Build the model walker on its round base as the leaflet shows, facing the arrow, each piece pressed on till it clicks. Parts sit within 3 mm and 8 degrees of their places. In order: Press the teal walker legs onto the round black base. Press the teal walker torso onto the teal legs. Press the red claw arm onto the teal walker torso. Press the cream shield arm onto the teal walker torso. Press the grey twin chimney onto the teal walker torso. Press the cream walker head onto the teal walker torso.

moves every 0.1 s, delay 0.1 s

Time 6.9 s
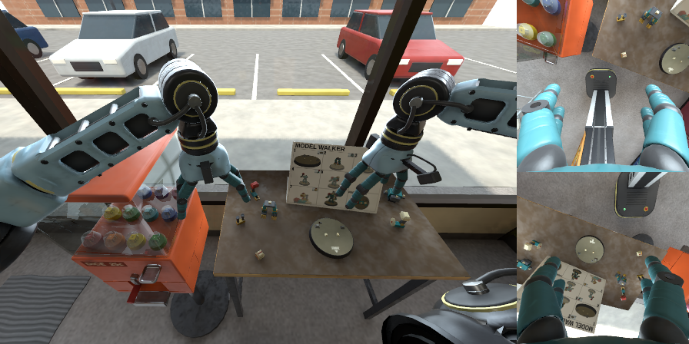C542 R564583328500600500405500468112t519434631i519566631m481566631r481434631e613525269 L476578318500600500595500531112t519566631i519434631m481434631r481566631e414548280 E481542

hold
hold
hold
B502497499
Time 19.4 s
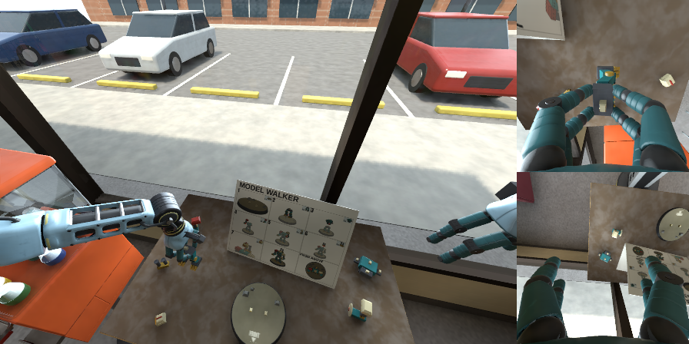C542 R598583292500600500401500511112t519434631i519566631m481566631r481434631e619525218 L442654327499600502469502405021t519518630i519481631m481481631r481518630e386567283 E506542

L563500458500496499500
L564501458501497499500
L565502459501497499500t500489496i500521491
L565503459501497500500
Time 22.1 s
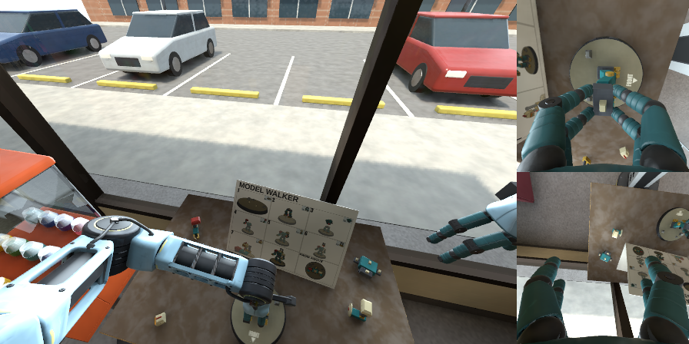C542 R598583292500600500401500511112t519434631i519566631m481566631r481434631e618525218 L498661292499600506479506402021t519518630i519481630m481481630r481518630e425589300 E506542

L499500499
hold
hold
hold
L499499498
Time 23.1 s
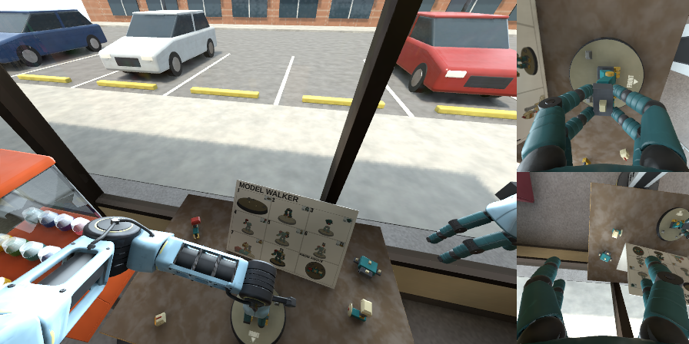C542 R598583292500600500401500511112t519434631i519566631m481566631r481434631e618525218 L498662292499600507479507402021t519518630i519481630m481481630r481518630e425590299 E506542

L499506499
L499506499
L499506499
L499505499
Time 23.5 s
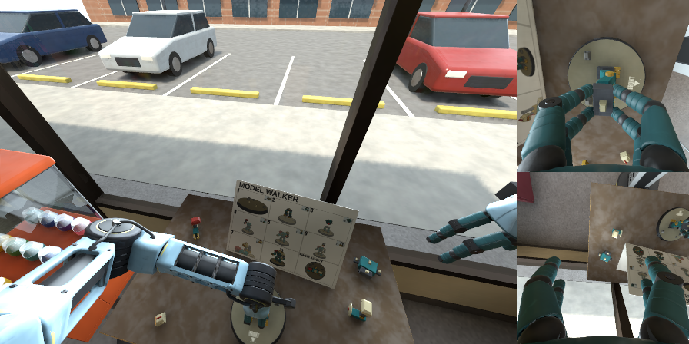C542 R598583292500600500401500511112t519434631i519566631m481566631r481434631e618525218 L498664292499600507479507402021t519518630i519481630m481481630r481518630e425590299 E506542

L499505499
L499506499
L499499499t500490497r500481492
L499499499
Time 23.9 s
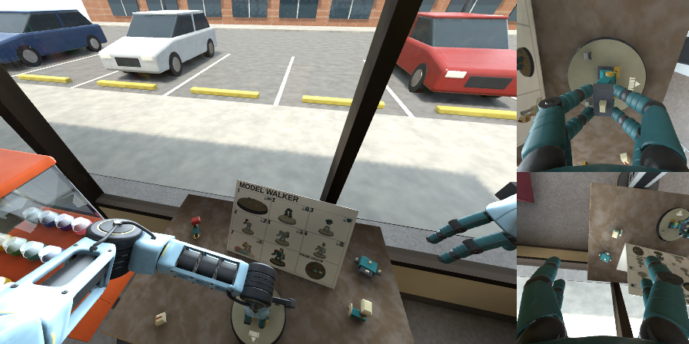C542 R598583292500600500401500511112t519434631i519566631m481566631r481434631e618525219 L499665292500600507479507402021t519518630i519481630m481481630r481518630e426591299 E506542

hold
hold
hold
hold
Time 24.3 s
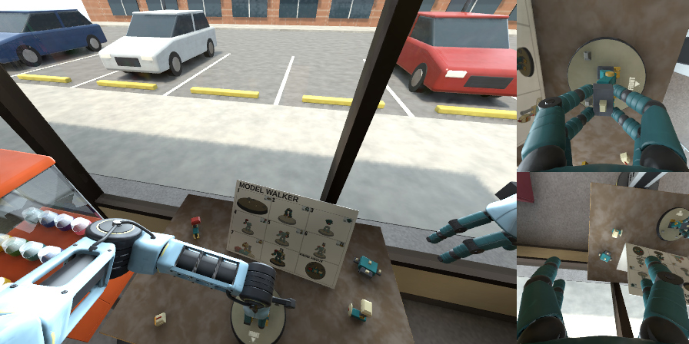C542 R598583292500600500401500511112t519434631i519566631m481566631r481434631e618525218 L498665292500600507479507402021t519518630i519481630m481481630r481518630e425591299 E506542

hold
L499499499
L499498499
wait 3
Re506513503
Re512527505
Re515537507
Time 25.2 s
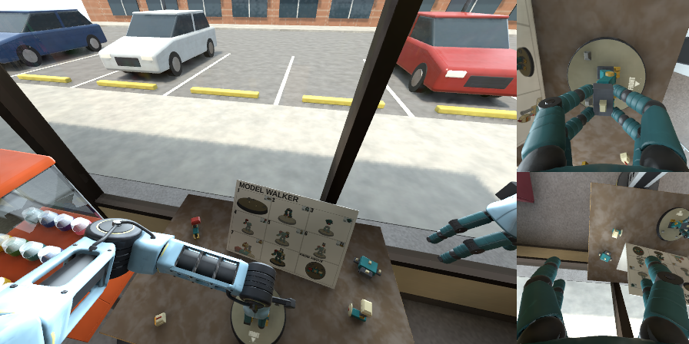C542 R598583292500600500401500511112t519434631i519566631m481566631r481434631e619525218 L498665291500600507479507402021t519519630i519481630m481481630r481519630e425591299 E506542

Rt500506500i500494500m500494500r500506500e514538508 Lt500492498i500516494m500516494r500485495
R498499502500502500500t500512500i500488500m500488500r500512500 L499499499t500497499i500505498m500506498r500495498
R498502507500504500500t500511500i500489500m500489500r500511500e507520515 L499500499t500501500i500499500m500499500r500501500
R499518512500506499500t500511500i500489500m500489500r500511500e506518516 Lt500503500i500497500m500497500r500503500
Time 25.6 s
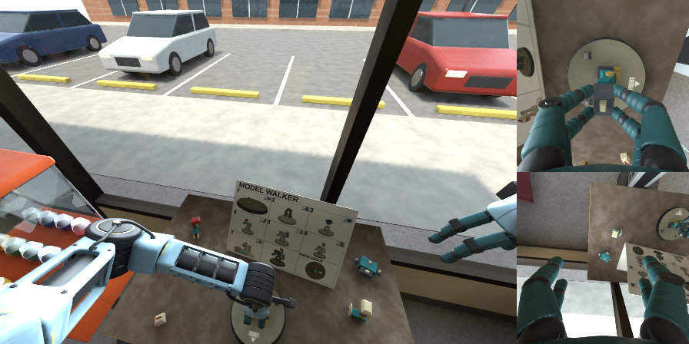C542 R598583293499600500401499511104t519441632i519560632m481560632r481440632e623537220 L498665292500600507479507402022t519519630i519481630m481481630r481519630e425590299 E506542

R499538517500508499500 L499497499t500505500i500495500m500495500r500505500
R499556520500509500500t500506501i500490501m500490501r500510501 L497488500t500510500i500490500m500490500r500510500
R498565523500511500500t500503500i500497500m500497500r500503500e504573527 L494477503m500492500
R498569524501511500500t500502499i500497499m500497499r500503499e497580526 L483471512t500505501
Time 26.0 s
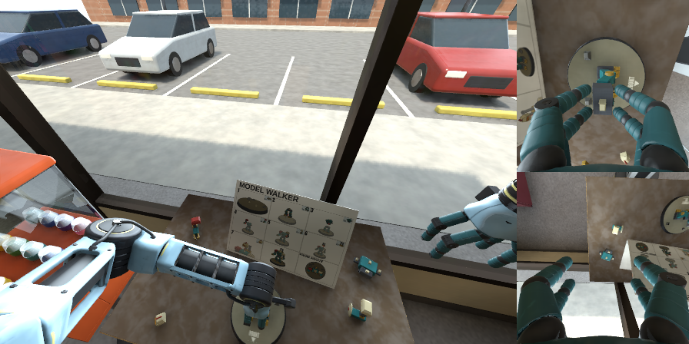C542 R598593298500600500402500519082t519451632i519549632m481549632r481451632e625546227 L498664292500600507479507402034t519525630i519475631m481475631r481525630e425590299 E506542

R496570526501511499500t500507500i500489500m500489500r500511500e491572525 L471471523499500500500r500502501
R495571526501511499500t500501499i500499499m500499499r500501499 L458478534498500500500i500499501m500499501
R494571525501511499500t500499500 L450483542497500500500
R495572524501511499500 L447487546
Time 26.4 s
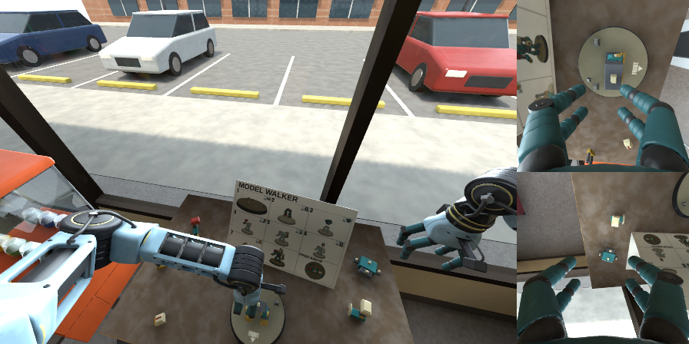C542 R598616306499600499405499532069t519457631i519542632m481542632r481458632e623570235 L491655298500600506479506402045t519530631i519469631m481470631r481530631e415584300 E506542

R496572522501511499500 L446487548498500500500
R497572523501511498500i500501500m500501500r500499500 L447488548498500500500
R497570524501511498500 L448489547498500500500
R497565523502510499500 L450491543498500501500
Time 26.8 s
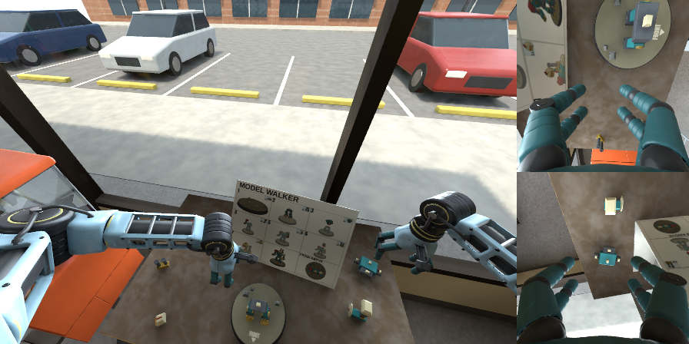C542 R598640314499600499410499544076t519454631i519546631m481546631r481454631e618584241 L474650314500600503479503402045t519530631i519469631m481469631r481530631e402575295 E506542

R498558521502509499500 L453492539
R499547516502507499500 L460494531499500501500
R499536511501506499500 L469495523499500500500
R500522506 L481496514
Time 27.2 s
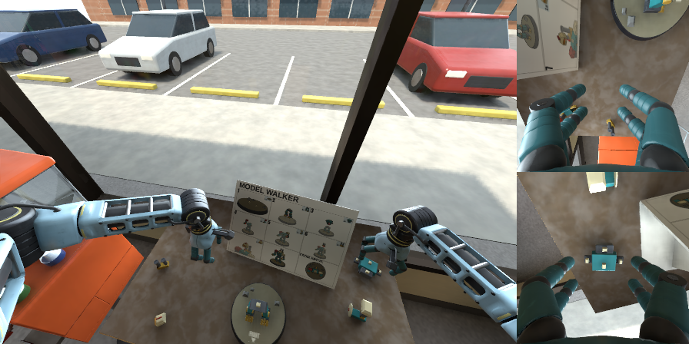C542 R597660322499600499415500553076t519454631i519546631m481546631r481454631e610594247 L459648327500600501479501402045t519530631i519469631m481469631r481530631e394570291 E506542

R500511502501502499500
hold
hold
R500499499
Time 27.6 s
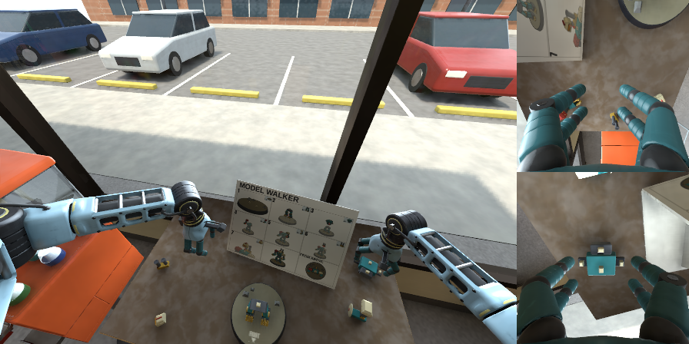C542 R597666323500600500417500556076t519454631i519546631m481546631r481454631e608596249 L454647331500600500479500402045t519530631i519469631m481469631r481530631e393569290 E506542

hold
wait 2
R500498498 L500500499
hold
hold
